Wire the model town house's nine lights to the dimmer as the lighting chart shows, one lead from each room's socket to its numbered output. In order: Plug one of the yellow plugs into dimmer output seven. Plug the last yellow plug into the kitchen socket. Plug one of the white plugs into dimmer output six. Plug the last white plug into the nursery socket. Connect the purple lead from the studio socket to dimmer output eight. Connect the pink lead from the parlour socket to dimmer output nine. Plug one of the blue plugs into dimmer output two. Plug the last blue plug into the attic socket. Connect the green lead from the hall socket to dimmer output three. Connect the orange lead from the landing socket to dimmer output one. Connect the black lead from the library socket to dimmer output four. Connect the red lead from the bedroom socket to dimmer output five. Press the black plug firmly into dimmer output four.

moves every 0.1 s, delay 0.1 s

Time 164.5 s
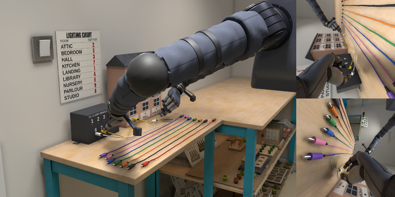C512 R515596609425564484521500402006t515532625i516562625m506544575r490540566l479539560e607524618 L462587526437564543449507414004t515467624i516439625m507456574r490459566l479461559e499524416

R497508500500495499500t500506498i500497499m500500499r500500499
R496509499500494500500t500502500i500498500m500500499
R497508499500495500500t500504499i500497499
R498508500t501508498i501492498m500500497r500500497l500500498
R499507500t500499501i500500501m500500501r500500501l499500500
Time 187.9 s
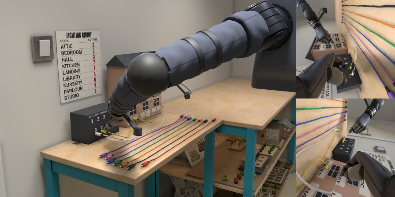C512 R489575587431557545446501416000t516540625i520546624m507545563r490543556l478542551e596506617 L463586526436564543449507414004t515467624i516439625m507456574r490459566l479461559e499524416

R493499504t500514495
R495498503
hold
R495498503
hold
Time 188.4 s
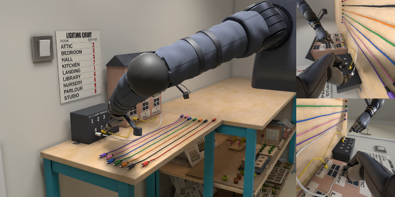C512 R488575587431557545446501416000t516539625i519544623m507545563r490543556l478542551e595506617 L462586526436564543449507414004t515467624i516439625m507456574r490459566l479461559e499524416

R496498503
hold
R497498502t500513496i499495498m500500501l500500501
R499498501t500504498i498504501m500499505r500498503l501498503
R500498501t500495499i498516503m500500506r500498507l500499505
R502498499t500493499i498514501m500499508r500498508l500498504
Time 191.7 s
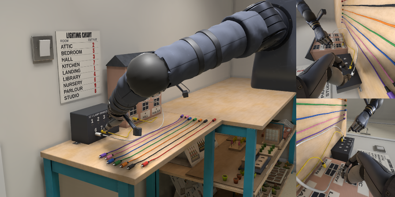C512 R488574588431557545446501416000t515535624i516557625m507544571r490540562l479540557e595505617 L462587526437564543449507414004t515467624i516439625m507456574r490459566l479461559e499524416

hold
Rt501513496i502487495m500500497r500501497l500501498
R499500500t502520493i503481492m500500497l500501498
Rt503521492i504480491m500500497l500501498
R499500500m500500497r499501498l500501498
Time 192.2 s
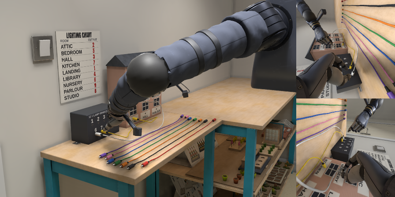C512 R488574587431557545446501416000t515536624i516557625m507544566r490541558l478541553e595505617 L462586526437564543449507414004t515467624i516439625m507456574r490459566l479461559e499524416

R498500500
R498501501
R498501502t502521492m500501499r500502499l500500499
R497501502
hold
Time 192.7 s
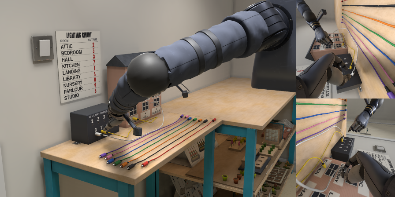C512 R487574587431557545446501416000t516536624i516556625m507545563r490542556l478542551e595505617 L462586526436564543449507414004t515467624i516439625m507456574r490459566l479461559e499524416

R496500503
R495500503
hold
hold
hold
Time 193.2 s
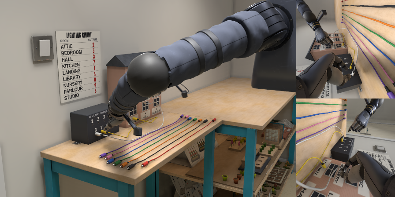C512 R487574587431557545446501416000t517536624i516556625m507545563r490543556l478542551e594505616 L463586526436564543449507414004t515467624i516439625m507456574r490459566l479461559e499524416

Rt500526489i504476488
R496500504t500527488i505474487
R495501505
R495501505
R494501505
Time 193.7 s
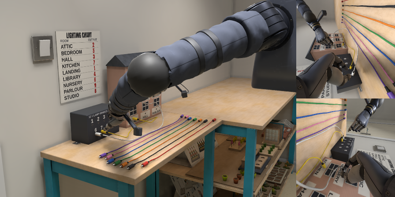C512 R487574587431557545446501416000t517536624i516556625m507545563r490543556l478542551e594505616 L463586526436564543449507414004t515467624i516439625m507456574r490459566l479461559e499524416

R493501506
R493501506
R494501506
hold
hold
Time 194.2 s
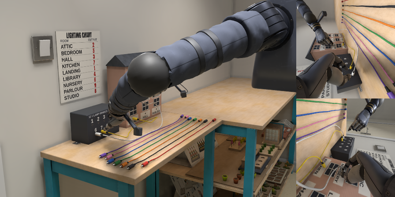C512 R486574588431557545446500416000t517536624i516556625m507545563r490543556l478542551e594505616 L463586526436564543449507414004t515467624i516439625m507456574r490459566l479461559e499524416

hold
R496501504t499524490i505477489
R497501503t498522491i504479490
R498501502t498520492i504480491
R500501502t498519493i503481492
R500500501
R501500500t499518494i503482493
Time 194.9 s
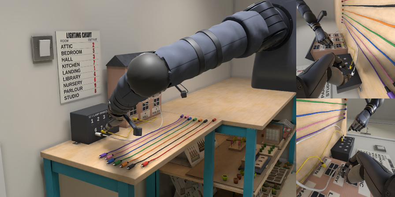C512 R486574588431557545446501416000t516536624i516556625m507545563r490543556l478542551e594506616 L462586526436564543449507414004t515467624i516439625m507456574r490459566l479461559e499524416

R501500499
R501500499i503483493
R501500499t500517494
hold
hold
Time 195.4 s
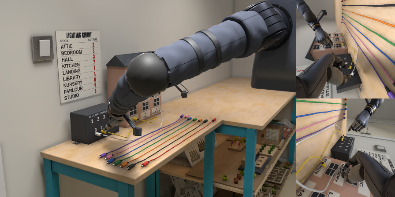C512 R486574588431557545445501416000t515536624i516557625m507545563r490543556l478542551e594505616 L462587526437564543449507414004t515467624i516439625m507456574r490459566l479461559e499524416

hold
R502500499t500513495i502487495 L503500501503501501500t500501500i500499500e496491502
R503501498t500504499i501496499 L503500499507501502500e493482503
R504500497t500499500i500501500e501498501 L501500495511500504500e494484502
R506498497t501498500i500502500 L502501494513500505500
R507494496500501500500t501497500i499503500 L504500494513500504500
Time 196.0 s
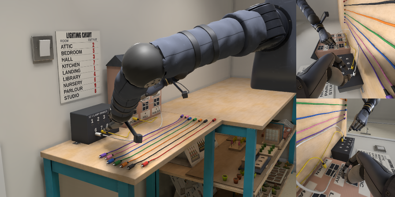C512 R487574587431557545446500416003t513534625i516558626m507545563r490543556l478542551e595505617 L463586526434555551448515416006t515468624i516438625m507456574r490459566l479461559e497518417

R508491495 L505500494511499503500
R510489495500502500500m500499503r500498502l500499502 L503499495507497502500
R510488495500503500500i500501500r500499504l500499503 L501499496503494501500
R508490495500503500500t501500500i500501500m499499507r500497504l501498506 L500499497500492501500
R507494495500504500500m499499504r500499506l501500504e500492500 L501499497499490501500e503503497
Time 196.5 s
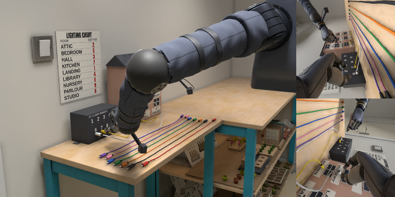C512 R492569585433557547443500418006t514532624i515561626m507544565r490542559l478541553e597501618 L464586523429545553453525416006t515468624i516438625m507456574r490459566l479461559e500521414

R508497498500506500500r500500504l500500503 L502499496498488501500
R510500502500507500500m500500502r500500504l500500502 L502500496496487501500
R513502509500510500500 L502500496496487500500
R516504513500513500500m500500502r500500502 L501500496496487500500
R519505516500515500500m500500502l501500501 L501500495496487499500
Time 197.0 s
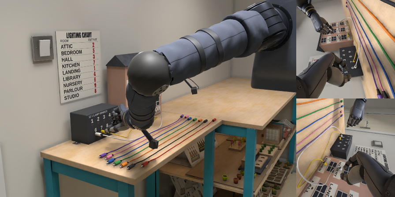C512 R498568587441557557431500428006t515532624i516562626m506544570r490540565l478540558e598499619 L464585520418547533473520406006t515468624i516438625m507456574r490459566l479461559e500522414

R520506518500516500500m500500502r500500501e507506503 L501500494496487499500
R521507519500517500500m500500502 L500501494495486498500
R522508519500518500500m500500502l500499501 L499502493494485498500
R522509519500518500500m500500502e504509501 L499501493494484498500
R522511519500518500500 L499500494495484497500
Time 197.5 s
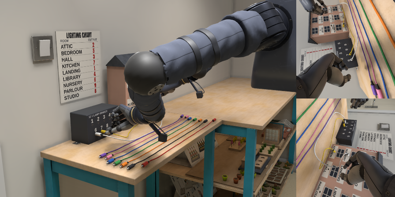C512 R511572597461558572412500453006t515532624i516562626m506543573r490540566l479539559e603504621 L464586515414551506500511401006t515468624i516438625m507456574r490459566l479461559e498523418

R521512518500517500500 L499500494495485497500
R520512516500516500500 L498501494495485497500
R517511514501515500500e497508498 L498503495496485498500
R515511513501514499500 L498504495496485499500
R514512512500514499500 L498504495497484499500
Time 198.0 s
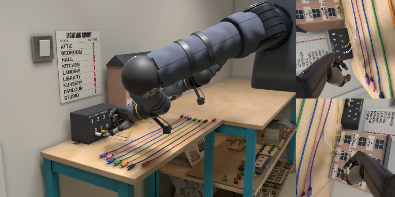C512 R523579607485557581402500482006t515532624i516562626m506543574r490540566l479539560e605509621 L463587511419555477529502404006t515468624i516438625m507456574r490459566l479461559e496526426

R514515512500515500500 L499504495498484499500
R515516513500515500500 L499505495499484499500
R514516513500515500500 L499506494500482499500
R513516512500515500500 L498508494500481499500e500510520
R512517512500514500500 L497509494500482500500
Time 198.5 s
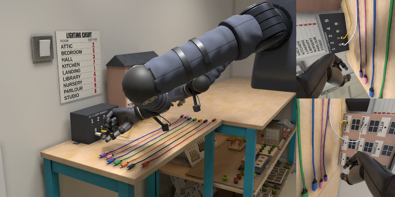C512 R532587614509558581401500511006t515532624i516562626m506543574r490540566l479539560e604517619 L463590507433556451558499419006t515468624i516438625m507456574r490459566l479461559e495532435

R511517511500513500500 L498508495501483500500
R510516509500512500500 L499509495501483500500
R509513508500510500500e496508496 L499508496501485500500
R507510508500508500500 L498507498501488500500
R504507506500505500500 L498505498501492500500
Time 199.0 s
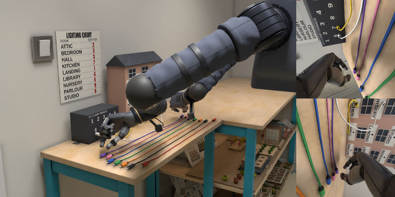C512 R538596619526558577405500533006t515532624i516562626m506543574r490540566l479539560e602523617 L462595503451557434580500440006t515468624i516438625m507456574r490459566l479461559e497538445

R503505503500503500500 L499503498500495500500
L500501499500497500500
R500500501
L500500500
hold
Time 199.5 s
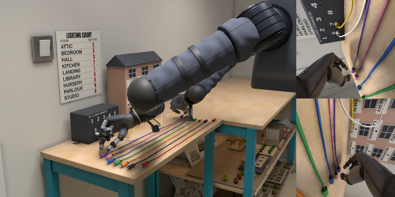C512 R539598621530558576407500537006t515532624i516562626m506543574r490540566l479539560e602525616 L462596502456557431585500447006t515468624i516438625m507456574r490459566l479461559e497540447

hold
R499501501501501500500 L498503500
R498502502 L496505500
R497505502 L497508500
R498507502 L498509500
R499507501 L498507500
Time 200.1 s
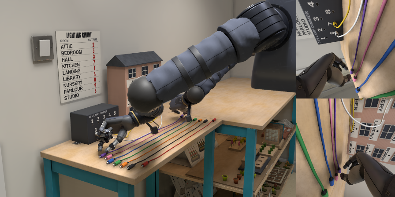C512 R538599622530557576407500537006t515532624i516562626m506543574r490540566l479539560e601526615 L461599503456557431585500447006t515468624i516438625m507456574r490459566l479461559e498541448

R499505500 L498505500
R498503500 L499504501
R497503500 L499503502
R497503500 L498503502
R498502501501500499500 L498502501e499498503
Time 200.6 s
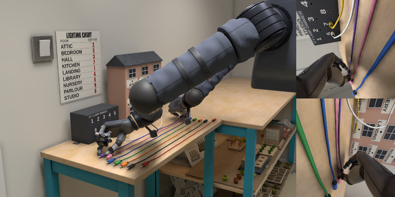C512 R537601622530557576407500537006t515532625i516562626m506543574r490540566l479539560e600527614 L460602503456557431584500446006t515468624i516438625m507456574r490459566l479461559e498542449

R499501501 L499501501
R500500500500500500500
R500500500
hold
Rt500501500i500498500
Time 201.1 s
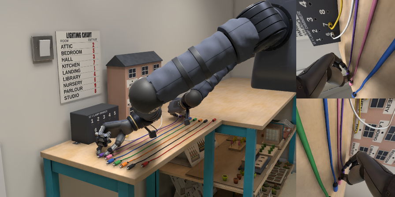C512 R537602622531557576407500537006t515532625i516562626m506543574r490540566l479539560e600528614 L460602503456557431584500446006t515468624i516439625m507456574r490459566l479461559e498542450

Rt500506500i501494500 Lt500496500i500503500
R500501500 L501500500
Rt500506500i501493500 Lt500496500i500504500
Rt500503499i500495499 Lt500496500i501505500
Rt501508497i501492496m500500497r500500498l500501498 Lt500499499i500502499
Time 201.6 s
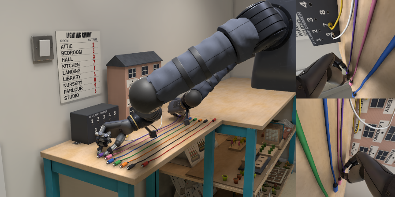C512 R536602622531557576407500537001t515535625i516558627m506543574r490540566l479539560e600528614 L460602503456557431584500446002t515465624i516440626m507456574r490459566l479461559e498542450

Ri501492496r500500497l501500497 Lt501496498i501505498m500500498r500500498l500499498
R500501500i501493497m500500497l501500497 Lm500500497r500500497l500500497
Ri501492498m500500497r500500497l501500498 L500500500t501494499i501506499m500500497
Rm500500497r500500497l500500498 Lt500494499m500500497r500500497l500500498
Rm500500497l500500498 Lt500496499i501504499m500500497l500499498
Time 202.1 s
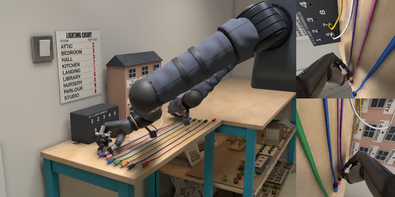C512 R536602622531557576407500537000t515535624i516557626m506544571r490540563l479539556e599528614 L460602503456557431584500446001t515465624i516442625m507456571r490459563l479461557e498542450

Rm500500497r500500497l500500498
hold
Rm500500497r500501498l500501498
R500500500t502511497i502489496 L500499500
R499499500m500500497r500501498 L499497500t500495499i500505498m500500499r499499499
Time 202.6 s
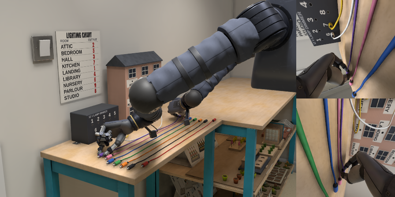C512 R536602622531557576407500537000t515535624i516557626m506544566r490541559l479540553e599528614 L460602503456557431584500446001t515465624i516442625m507456569r490459561l479460555e498542450

R499496499499499500500t502513496i502487495m500501498l500501499 L499494500
R499492499499498500500t501509497i501491497m500501498r500501498 L500491500500501500500
R499489500500498500500t501507498i501495498m500501500r499501500 L500489500500502500500r500500499l500500499
R499489500500498500500m500500502l500500501 L500487501501502500500
R499489499500498500500r500500502 L500489502501502500500
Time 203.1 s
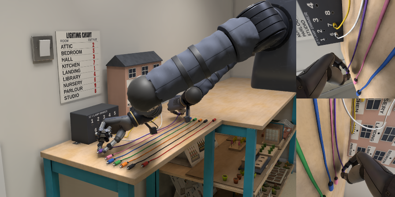C512 R536599622529557577406500535001t515535624i516557626m507545564r490542557l478541552e600526615 L460598504455557432583500445001t515465624i516442625m507456568r490459560l478460554e497540448

R498489499500498500500m500499502l501499502e501490504 L500491503500502500500
R498488498500497500500 L501493505500503500500
R497487497500496500500 L503495506500505500500
R496486496500494500500 L504496507500507500500
R496486496500493500500 L504495508500509501500
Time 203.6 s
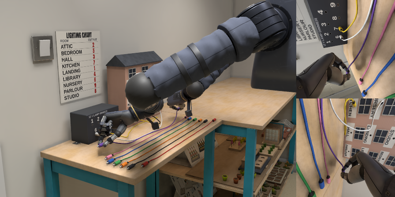C512 R534592621524557578404500529001t515535624i516557626m507544566r490542559l479540554e601521617 L460594506450558435579500439001t515465624i516442625m507456568r490459560l478460554e496538447

R496486496500492500500 L504495510501511501500
R496485495500490500500 L505496510501512500500
R495484495500489500500 L506495510500514500500e496491492
R493483495500488500500e507484506 L506494510501516500500
R493483494500488500500 L505494510501517501500
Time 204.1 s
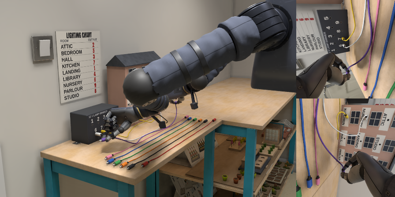C512 R531584619509557581401500511001t515535624i516557626m507544566r490542559l479540554e605515620 L462591512436558449563501422001t515465624i516442625m507456568r490459560l478460554e495535444

R494483493499487500500 L506496511501517501500
R494483493499486500500 L506496512501517500500
R492483494500486501500i501493498m500500501 L505496512501518500500
R492484494500487501500t501506498 L505496512501518500500t501493498m500500499
R492484494500487500500e510485504 L504496511501517500500
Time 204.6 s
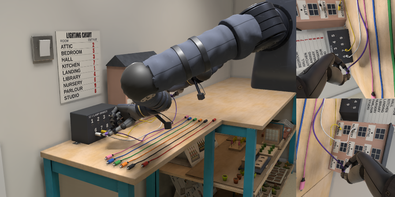C512 R526574615488558581401500485001t515535624i516557626m507544567r490542559l479540554e611508623 L465589520422558474533503406001t515465624i516442625m507456568r490459560l478460554e494531437

R492483494500487500500 L504497510501517500500t501494498i501504499
R493485495500487500500 L503498510501516501500t501493498i501506498m500500499r500499499
R493487495500487500500 L502499510501515501500i501507498m500500498l500499499
R493486495500488500500 L502500510501514500500t501495499i501505499m500500499
R492487494499488500500 L502501510501513500500e498493496
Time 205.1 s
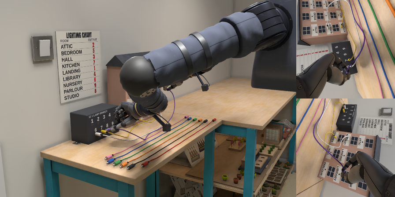C512 R521566611468557576408500461001t515535624i516557626m507544567r490542559l479540554e617501625 L467587527418557500503505400000t515464624i516442625m507456566r490458559l478459553e495527431

R492488494499488500500e507489501 L502502511501513500500m500500501l501500501
R492488495500487500500 L502502513501514499500
R490487495500487500500 L501503513501514499500
R490487495500487500500 L501504512501514500500
R491488495500487500500 L502506512502514500500
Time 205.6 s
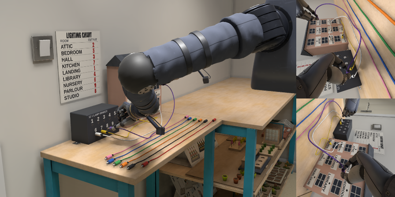C512 R515559608451558566420500440001t515535624i516557626m507544567r490542559l479540554e621495626 L468589534421557522478506403001t516464624i516441626m507456567r490458559l479459554e494524430

R492489497500488500500 L502506512501513499500
R492490498499489500500 L501506512501512499500
R492492499499490500500 L500504512501510500500
R491493499500491501500 L499505511501509500500
R491495499500492500500 L498505509501507500500
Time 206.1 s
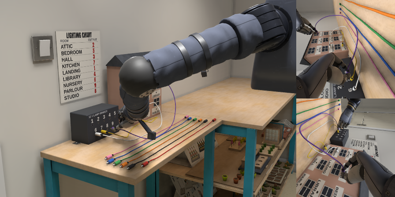C512 R510553606438558553435500424001t515535624i516557626m507544567r490542559l479540554e622489625 L468592542428557540456508410001t516464624i516441626m507456567r490458559l479459554e494527431

R493497500500494500500 L498505507500505499500
R493498502500496500500 L497504507500504500500
R493500503500496500500 L496503508501504500500
R492501502500497500500 L495503508500504500500
R492502502500498500500 L495503507500503500500
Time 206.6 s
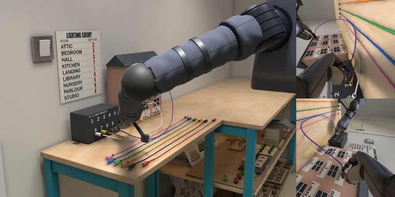C512 R506552606433558547443500418001t515535624i516557626m507544567r490542559l479540554e619487625 L467594547433557547448509415001t516464624i516441626m507456567r490458559l479459554e495531433

R493501502500498500500 L496503505
R495500501500498500500 L497503503500501500500
hold
R499500500
R500500500
